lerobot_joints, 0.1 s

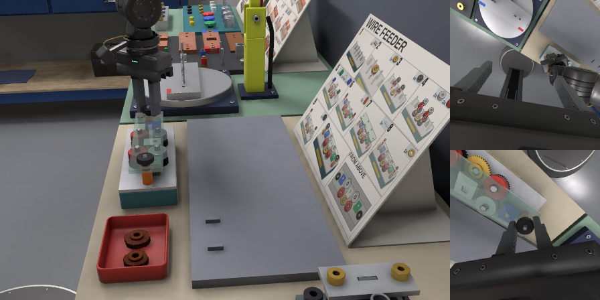R joints 78 24 -97 118 -85 -16 151, 405 -157 97, 0 0 -100, -55 84 0, 29. L joints 142 -4 -119 95 -51 49 -167, 457 -10 447, 0 0 -100, 0 -100 0, 110. Torso joints 855. Camera 196 -1110 504, 33 82 -47, 93 -38 -2
{"right_j1.pos": 77.6, "right_j2.pos": 24.1, "right_j3.pos": -97.1, "right_j4.pos": 118.2, "right_j5.pos": -84.8, "right_j6.pos": -15.7, "right_j7.pos": 151.1, "right_grip.pos": 26, "left_j1.pos": 142.2, "left_j2.pos": -3.8, "left_j3.pos": -119.0, "left_j4.pos": 95.0, "left_j5.pos": -51.2, "left_j6.pos": 49.1, "left_j7.pos": -167.4, "left_grip.pos": 100, "t1.pos": 855.1}

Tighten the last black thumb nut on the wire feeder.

{"right_j1.pos": 77.6, "right_j2.pos": 24.2, "right_j3.pos": -97.1, "right_j4.pos": 118.2, "right_j5.pos": -84.8, "right_j6.pos": -15.7, "right_j7.pos": 151.0, "right_grip.pos": 41, "left_j1.pos": 142.2, "left_j2.pos": -3.9, "left_j3.pos": -119.0, "left_j4.pos": 95.0, "left_j5.pos": -51.2, "left_j6.pos": 49.1, "left_j7.pos": -167.4, "left_grip.pos": 100, "t1.pos": 855.1}
